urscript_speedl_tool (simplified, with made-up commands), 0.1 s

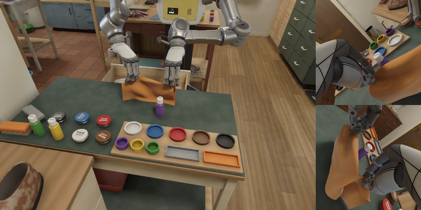R -119 460 755, -6 98 -19, 69 -10 -72, 0, tips 19 54 132, 24 68 135, 6 63 135, -11 62 131. L 56 464 723, 2 97 -24, 21 23 95, 0, tips 19 -51 133, 25 -66 134, 6 -60 136, -11 -58 131. Base. Camera 1376, 0 63 78, 100 0 0

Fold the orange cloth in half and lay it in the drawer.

right: speedl(in_tool([-0.004, 0.001, 0.028, 0.00, 0.00, 0.00]), a=5)
right: rq_move(255)
right: set_thumb([0.000, 0.000, 0.000])
right: set_index([0.000, 0.000, 0.000])
right: set_middle([0.000, 0.000, 0.000])
right: set_ring([0.000, 0.000, 0.000])
left: speedl(in_tool([-0.002, 0.003, 0.032, 0.00, 0.00, 0.00]), a=5)
left: rq_move(255)
left: set_thumb([0.000, 0.000, 0.000])
left: set_index([0.000, 0.000, 0.000])
left: set_middle([0.000, 0.000, 0.000])
left: set_ring([0.000, 0.000, 0.000])
set_base([0.000, 0.000, 0.00])
